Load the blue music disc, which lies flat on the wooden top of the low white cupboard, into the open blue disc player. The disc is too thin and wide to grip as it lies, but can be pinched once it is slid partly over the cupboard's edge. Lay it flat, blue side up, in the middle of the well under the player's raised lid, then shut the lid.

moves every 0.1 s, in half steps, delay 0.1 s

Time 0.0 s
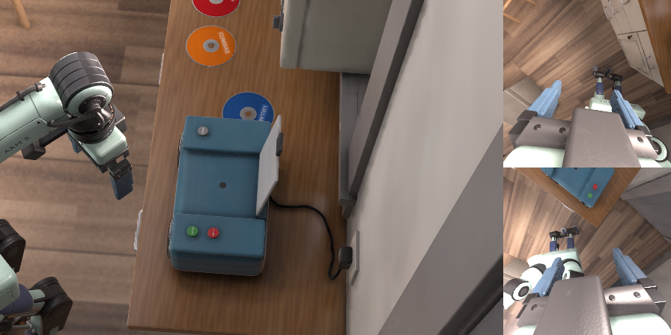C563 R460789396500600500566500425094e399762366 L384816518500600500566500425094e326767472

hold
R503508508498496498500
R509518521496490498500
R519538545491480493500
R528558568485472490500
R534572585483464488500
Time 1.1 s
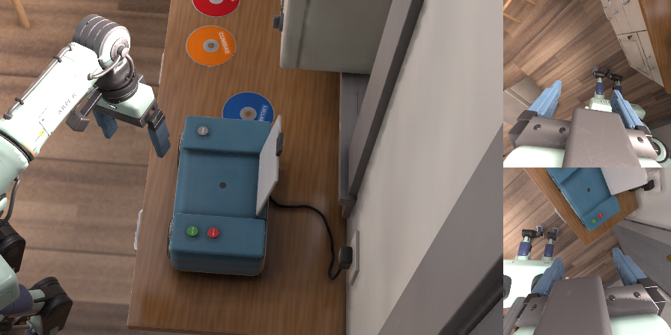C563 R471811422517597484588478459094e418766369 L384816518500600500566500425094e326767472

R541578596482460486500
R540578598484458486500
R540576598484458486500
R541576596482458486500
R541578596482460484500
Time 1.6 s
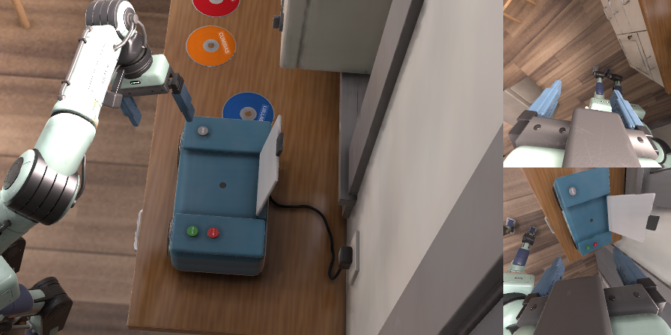C563 R480829445534592479593464493094e440778383 L384816518500600500566500425094e326767472

R541578596482460484500
R541578596482460486500e534568587
R543576596480458485500e526572586
R543578596480458485500
R543578596482458484500
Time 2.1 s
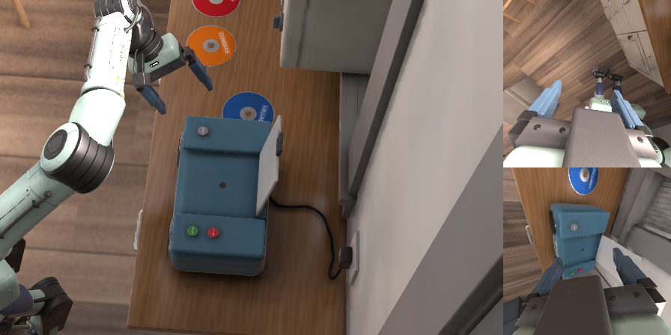C563 R489847468551583479585456529094e449794404 L384816518500600500566500425094e326767472

R540576598482460484500
R542576598482460484500
R542576598480458485500
R543576594480458485500
R546576582480456483500
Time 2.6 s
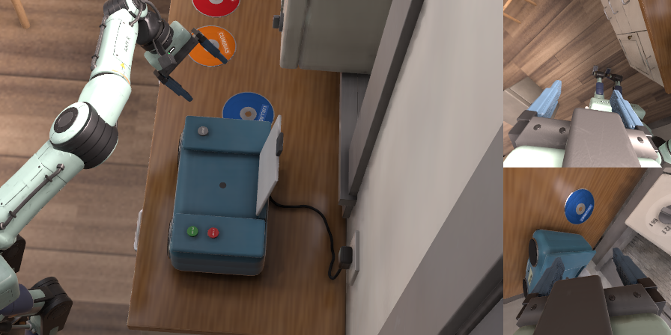C563 R498866491566574486564454561094e447811424 L384816518500600500566500425094e326767472

R553578563478452481460
R560582538476446481460e516556504
R564584518474442479460
R564582504474442481460
R559574499476448481460
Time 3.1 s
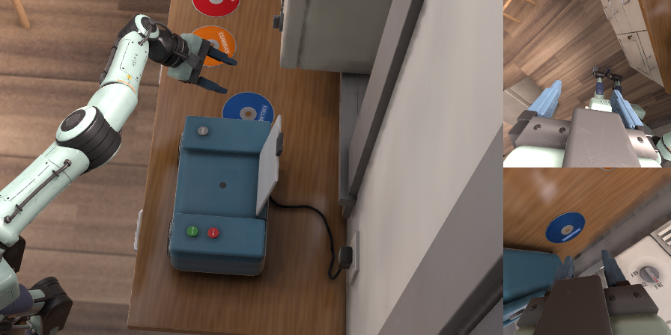C563 R510884503578562504526461588054e447826431 L384816518500600500566500425094e326767472

R547558498482458486460
R534540498487472490482
R521522496493484495500
hold
hold
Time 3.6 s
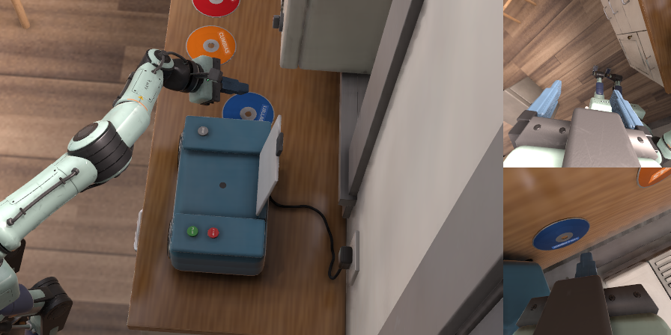C563 R518895503581556518499471596000e451831427 L384816518500600500566500425094e326767472

hold
hold
R506508499
R510520499
R516538498
R518552498
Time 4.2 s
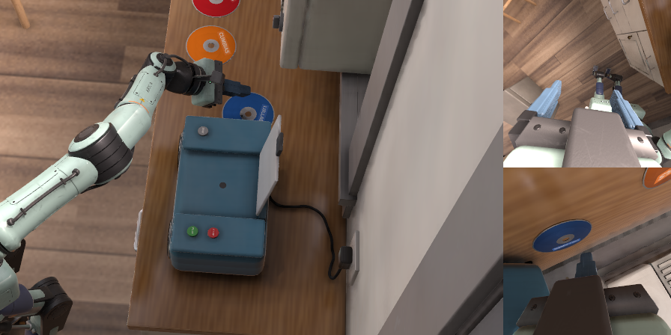C563 R519898503581556518499472596000e451832427 L384816518500600500566500425094e326767472

R518552498
R512544499
R506528501500500498500
R500520500
R488510501e502506498
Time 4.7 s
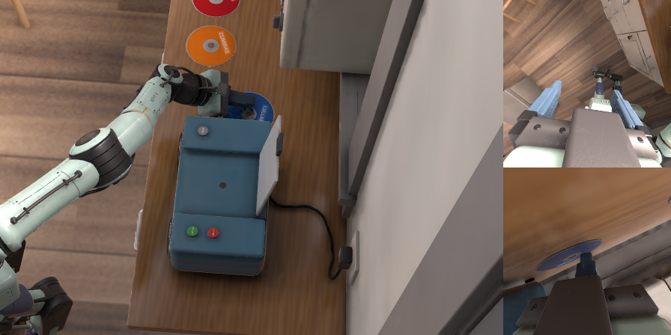C563 R522907503581556518499472596000e450841429 L384816518500600500566500425094e326767472

R469506502e505494495
R441506505
R419504506
R404506508
R401506506
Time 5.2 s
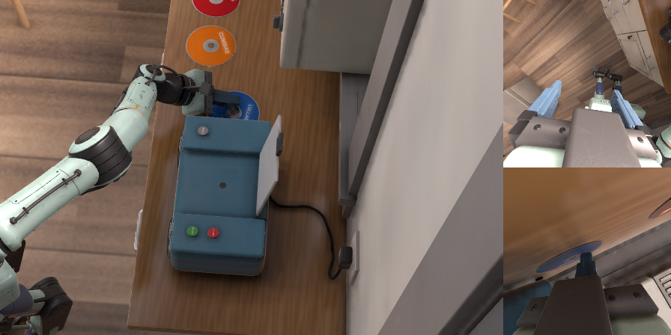C563 R511907503582555518498471596000e450838429 L384816518500600500566500425094e326767472

R398506508
R398506508
R398506508e482490516
R403504506
R413506505
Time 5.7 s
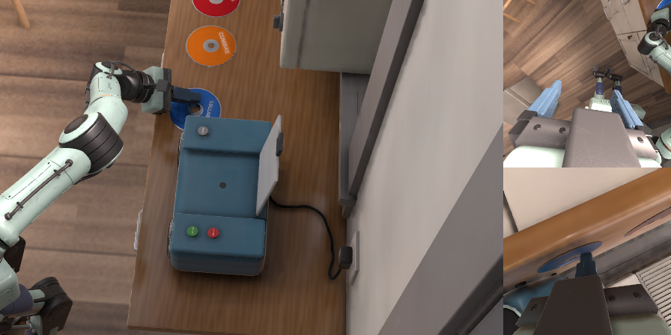C563 R489908505582555518498471596000e447833433 L384816518500600500566500425094e326767472

R427504505
R447506504
R463502504
R480488502
R488474501
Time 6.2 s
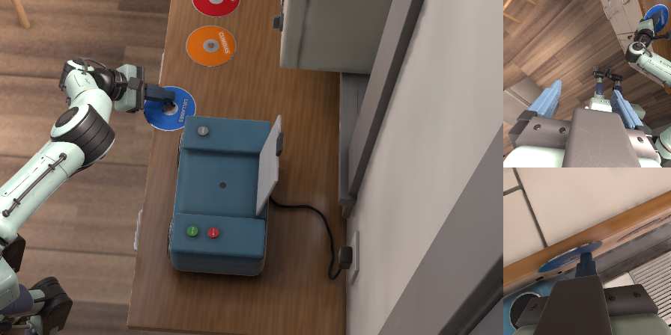C563 R476907506582555518499471596000e443832436 L384816518500600500566500425094e326767472

R492474499506502501500
R488484497512506497500
R480494496523510493500
R470494494531514490500e495510505
R465492494538516489500e495516507
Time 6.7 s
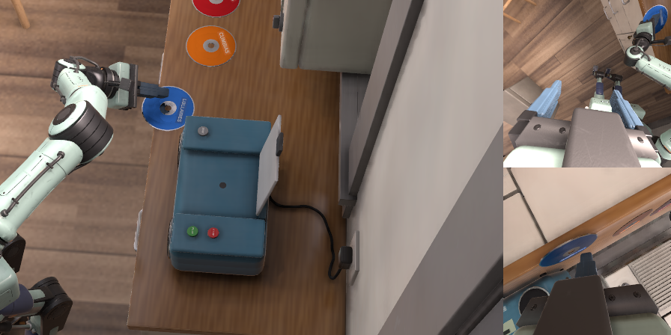C563 R473903505584551520502462593000e442829436 L384816518500600500566500425094e326767472

R463492491540516489500
R465492492540516487500
R463492491540516487500
R461494491540516489500
R463492489540516489500e467510526
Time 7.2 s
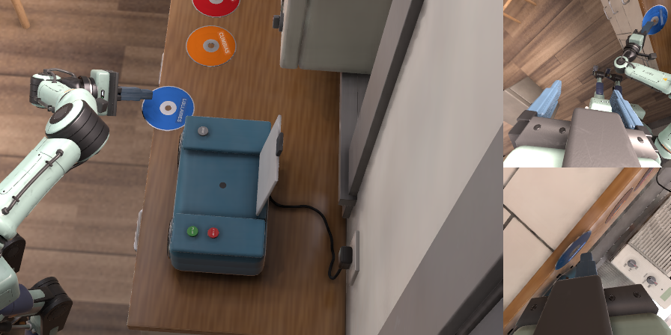C563 R464901503590536523508434575000e440833439 L384816518500600500566500425094e326767472

R467496490540516489500e453502535
R471498490540516487500e445500538
R479506493540518487500e443510537
R487516494540518489500e443520535
R494522497540518489500e442528533
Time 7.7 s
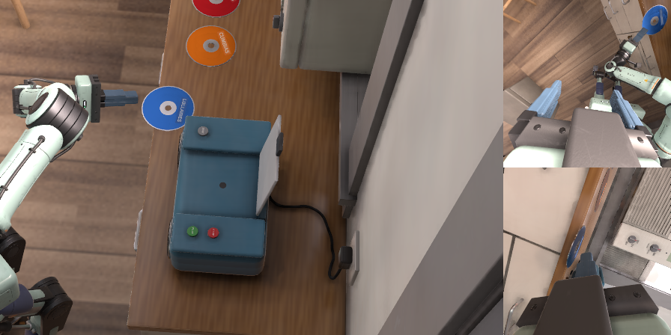C563 R457902501596520519509413549000e430834446 L384816518500600500566500425094e326767472

R497524496540516489530e450536526
R496526498540516487500e449546524
R497526496540516489500e455550519
R496526498538516489500e456552515
R499526496535514490500e460550511
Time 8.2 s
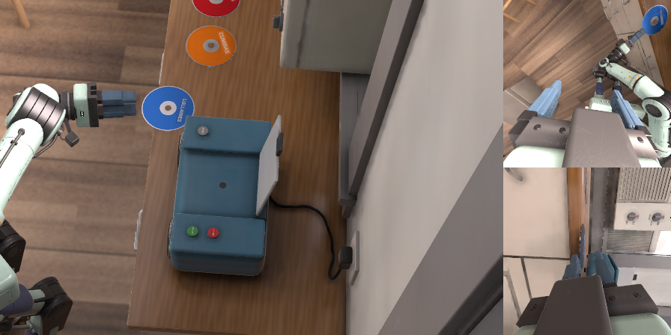C563 R456907500599506511504402518030e418843452 L384816518500600500566500425094e326767472

R498518498527512491500e465540508
R498514498519508494500e475528505
Re488514503
hold
R500502500500500500500
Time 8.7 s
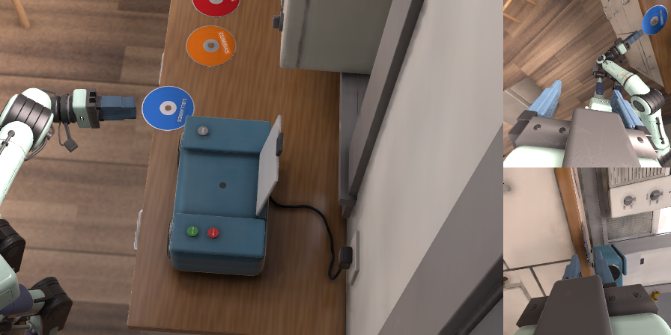C563 R456911500600500504500400500030e411852453 L384816518500600500566500425094e326767472

hold
hold
R508500501
R518500500
R532500500
R540500501
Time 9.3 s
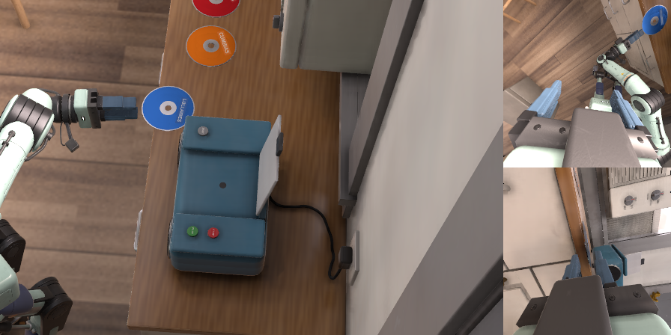C563 R457911500600500504500400500030e411852453 L384816518500600500566500425094e326767472

R538500503
R528500501
R514500502
R506500501
hold
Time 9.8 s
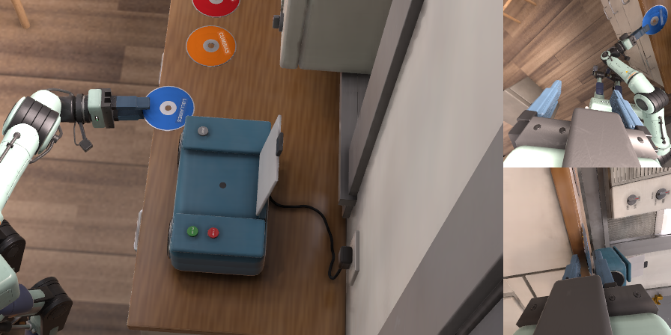C563 R464911500600500504500400500030e414852452 L384816518500600500566500425094e326767472

hold
R500500500500500500470
hold
hold
hold
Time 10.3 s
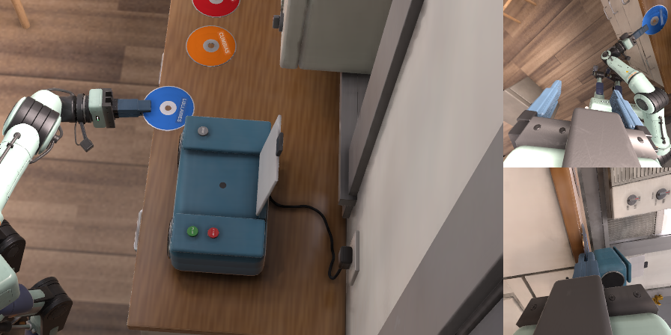C563 R465911500600500504500400500001e414852452 L384816518500600500566500425094e326767472

R498494500
R498484500
R502462500
R508438499
R516414498500502500500
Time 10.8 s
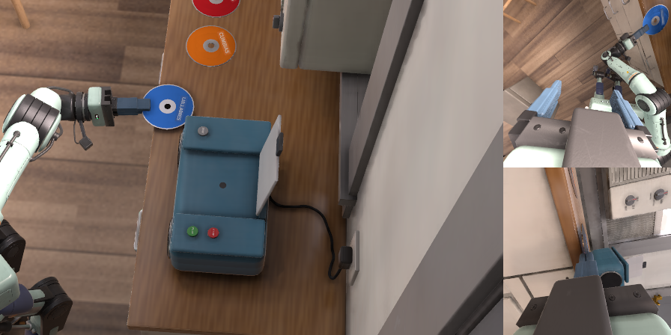C563 R465908500600500504500400500001e415849452 L384816518500600500566500425094e326767472

R523398497
R529388495500504500500e528406481
R531384494500504500500
R530392486500504500500
R528408471500504500500
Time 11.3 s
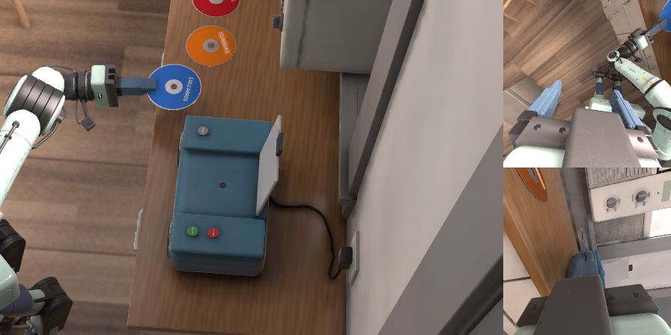C563 R470885499600500502500400500001e421828450 L384816518500600500566500425094e326767472

R523436444500504500500
R520464418500506500500
R517486395e518442466
R516496383500506498500e514448467
R515500377e503450472
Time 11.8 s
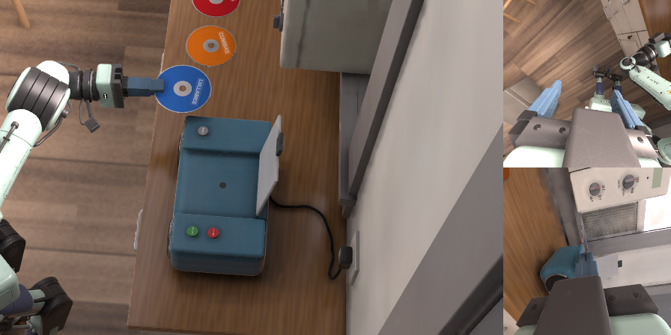C563 R475871485600500499500400500001e426811441 L384816518500600500566500425094e326767472

R515502377500506500500e508458471
R513502377500506500500
R513502379500506500500e514472471
R512502387500506500500e505476478
R512502399500506500500e506482483
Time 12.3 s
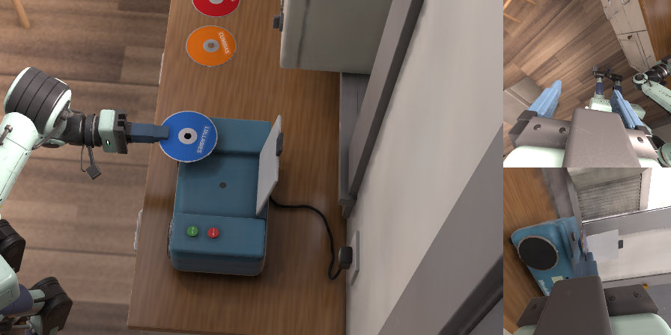C563 R479871457600500496500400500001e429801434 L384816518500600500566500425094e326767472

R510502421
R507502444502504500500
R504502468
hold
hold
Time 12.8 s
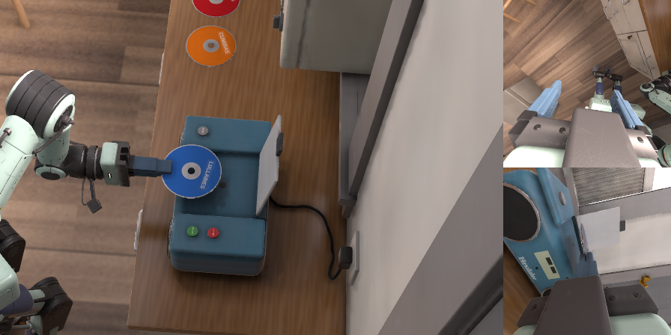C563 R481872440600500493500400500001e431798431 L384816518500600500566500425094e326767472

hold
R500506500
R500516500
R500532498
R500544498e496540530
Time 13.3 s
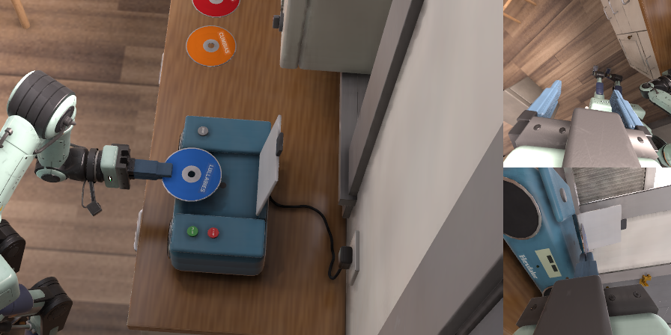C563 R481873439600500493500400500001e431799431 L384816518500600500566500425094e326767472

R500544498e488540533
R500536500e484532528
R500522500500498500500
R500514500
hold
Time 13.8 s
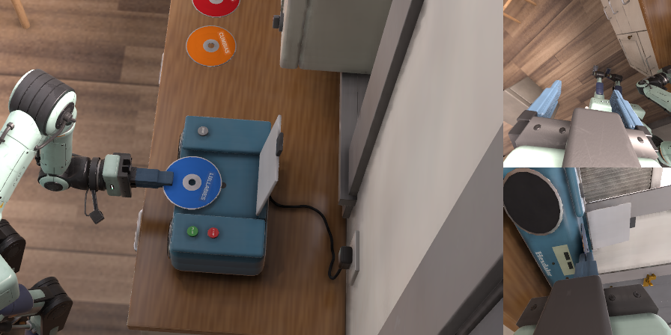C563 R481881439600500494500400500001e429807437 L384816518500600500566500425094e326767472

R500502500500500500523
R500500500
hold
hold
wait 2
R498500500
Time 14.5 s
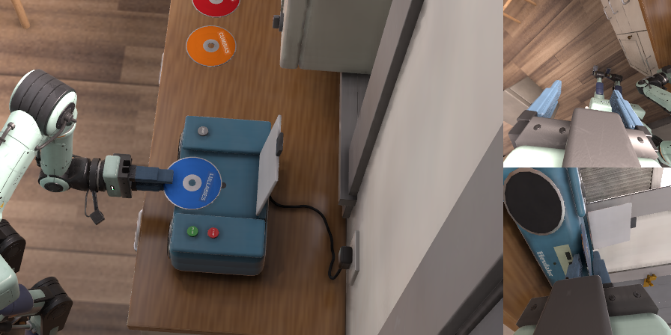C563 R481882439600500494500400500024e429808437 L384816518500600500566500425094e326767472

R488500501
R476500501
R455498505500500502500e461494521
R445494505499500506500e449482520
R457478503500500516500
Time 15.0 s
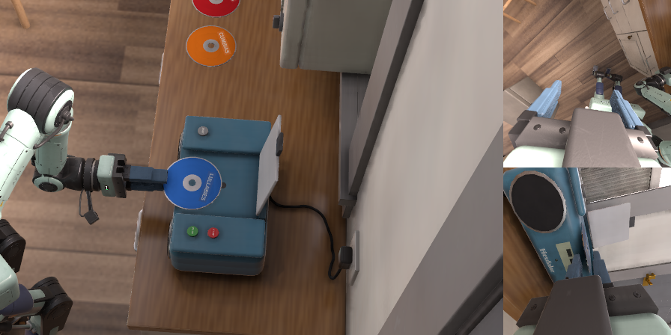C563 R477882439600500494500400500024e427807439 L384816518500600500566500425094e326767472

R482464500503502529500
R508456497504502537500
R525460497503500541476
R545474497503500541500
R563486496503500543500
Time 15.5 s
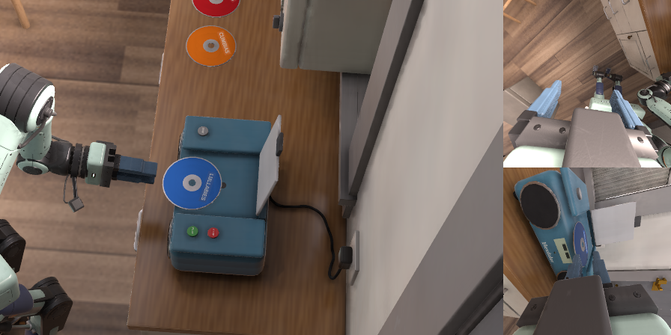C563 R473875439597522493522402498009e424789427 L384816518500600500566500425094e326767472

R573496495503500541500
R571498495504500537500
R553500496503498529500
R534500498502498520500
R516500500
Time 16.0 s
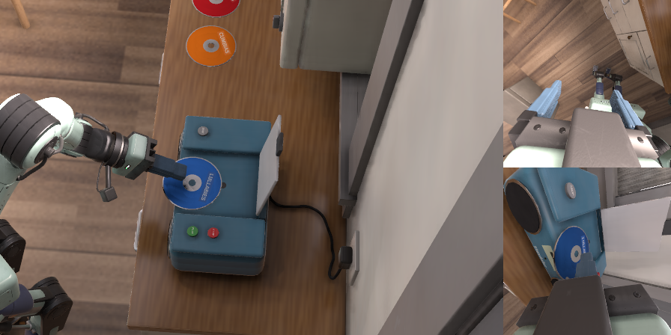C563 R488873439586550494550414496000e430778405 L384816518500600500566500425094e326767472

hold
R502500500
hold
hold
R504508499
R508518499
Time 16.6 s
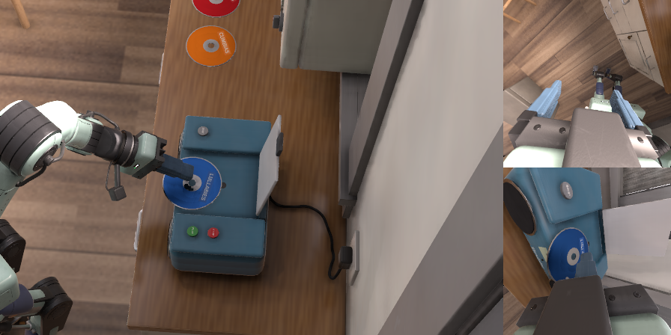C563 R490873438584554495554416497000e431778403 L384816518500600500566500425094e326767472

R512530497
R514536500
R510530499
R506520501
R506510501
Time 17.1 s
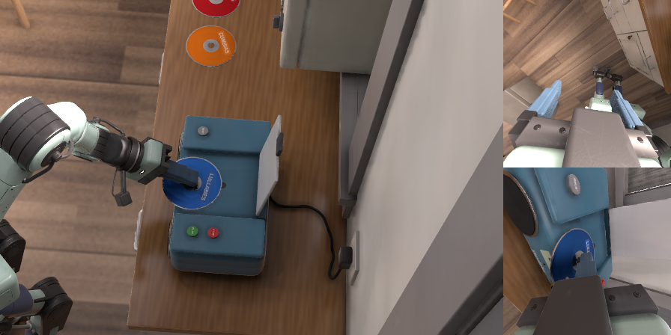C563 R493879438584554494554416497000e434781407 L384816518500600500566500425094e326767472

R512504499
R525502497
R539504495
R547504496
R549504496
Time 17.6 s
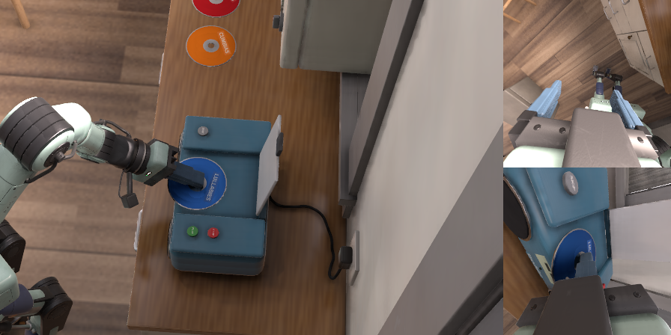C563 R496880438584554495554416497000e435782407 L384816518500600500566500425094e326767472

R547504496
R545504495
R535504496
R523500497
R510488499
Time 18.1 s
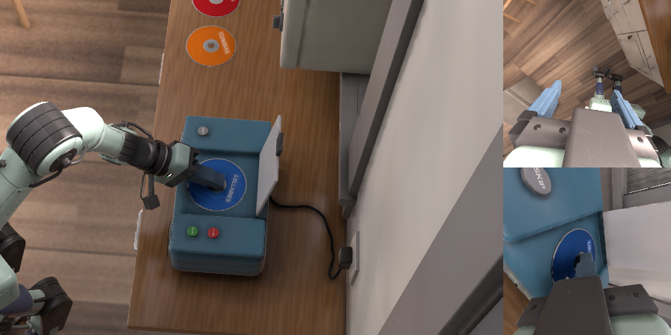C563 R506880437584554495554416497000e438784406 L384816518500600500566500425094e326767472

R506472501
R504460502501500504500
R506454501501500508500
R514436500502500516500
R520414498501500522500
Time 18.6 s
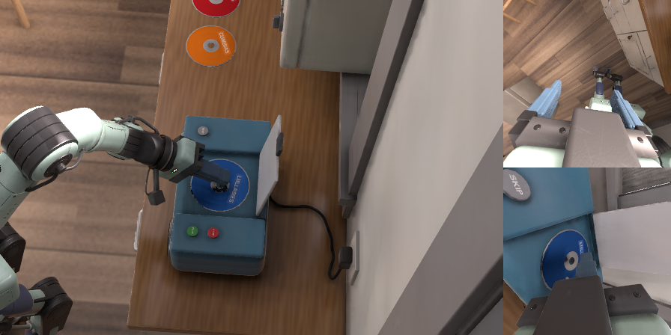C563 R508874437583556495556417496000e436781402 L384816518500600500566500425094e326767472

R522396499503500527500
R522392499503500529500
R524390499503500529500
R525390497501500528500
R524392499501498528500
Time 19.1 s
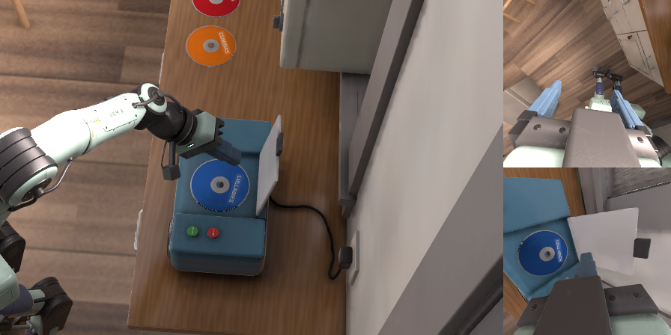C563 R513851437570572495571430495000e431773388 L384816518500600500566500425094e326767472

R528400499501498528500
R543418497501498522500
R559440497502500516500
R579468496501500510500
R590490493
